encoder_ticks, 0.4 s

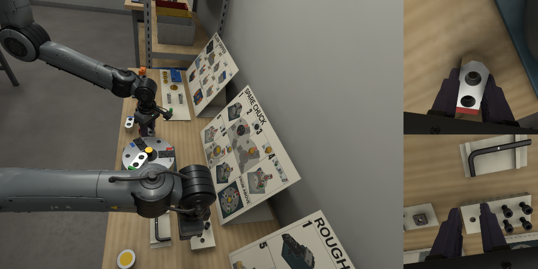R joints 6 0 -1 83 -2 -89 0, 470 -238 112, 0 0 -100, -5 100 0, 27. L joints -9 1 -9 86 2 -76 149, 354 195 26, 0 0 -100, -62 -78 0, 31. Torso joints 698. Base. Camera 404 -433 663, 20 68 -70, 98 -13 15
2122,2047,2040,2987,2025,1034,2048,27,1942,2059,1946,3022,2071,1179,3739,31,698,0,0,2048

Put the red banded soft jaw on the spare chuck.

2122,2047,2040,2987,2025,1034,2048,26,1927,2074,1938,3141,1994,1078,3627,0,698,0,0,2048
